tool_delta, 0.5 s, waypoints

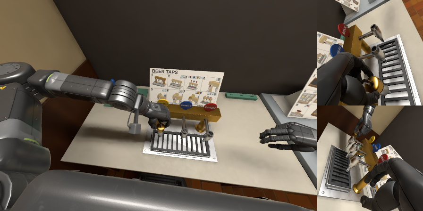R 412 404 129, -36 91 18, -82 -40 41, 26, tips 15 26 124, 24 67 126, 7 68 126, -10 40 66, -21 39 60. L 6 422 205, 2 100 -6, -97 0 -23, 18, tips 13 -25 124, 17 -70 126, 7 -44 70, -10 -42 62, -22 -41 56. Base. Head 7 52. Camera 625, 0 80 60, 100 0 0

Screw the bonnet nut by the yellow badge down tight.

R500500500500500500501t500499500i500499500m500500500r500500500l500500500 L500500500500500500482t489482499i510517498m500500499r500500500l500500500 B500500500 E499500
